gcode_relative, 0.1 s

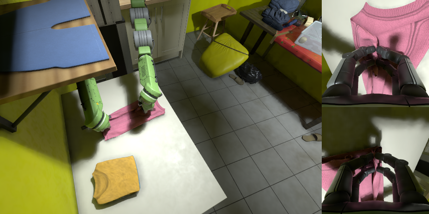R 567 -219 27, -49 -5 -87, -86 -8 50, 0, tips 18 -9 144, 18 6 143, -18 8 143, -18 -7 143. L 566 34 31, -39 -3 -92, 92 9 -39, 0, tips 18 8 143, 18 -7 143, -18 -8 143, -18 8 143. Base. Camera 1058 -99 792, -49 24 -84, 41 91 2

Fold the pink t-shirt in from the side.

T2 G91 G1 X-0.3 Y0.1 Z0.5
